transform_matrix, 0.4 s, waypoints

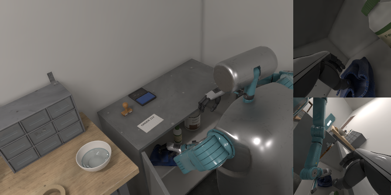R 441 -119 806, 13 35 -93, 32 87 38, 48, tips 15 15 124, 21 78 126, 4 79 125. L 578 97 506, 46 34 -82, -68 -46 -57, 36, tips 15 -21 124, 21 -72 125, 4 -72 125. Camera -230 709 1735, 66 -44 -61, -63 -77 -12
right matrix: -0.940 0.315 0.127 0.441 0.340 0.871 0.355 -0.119 0.001 0.377 -0.926 0.806; gripper: 0.048; thumb: 0.015 0.015 0.124; index: 0.021 0.078 0.126; middle: 0.004 0.079 0.125
left matrix: 0.571 -0.680 0.460 0.578 -0.821 -0.456 0.344 0.097 -0.024 -0.574 -0.819 0.506; gripper: 0.036; thumb: 0.015 -0.021 0.124; index: 0.021 -0.072 0.125; middle: 0.004 -0.072 0.125

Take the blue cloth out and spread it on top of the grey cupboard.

right gripper: 0.049; thumb: 0.015 0.014 0.125
left matrix: 0.578 -0.676 0.457 0.574 -0.816 -0.462 0.348 0.096 -0.024 -0.574 -0.819 0.506; gripper: 0.023; thumb: 0.015 -0.027 0.124; index: 0.021 -0.063 0.125; middle: 0.004 -0.064 0.125
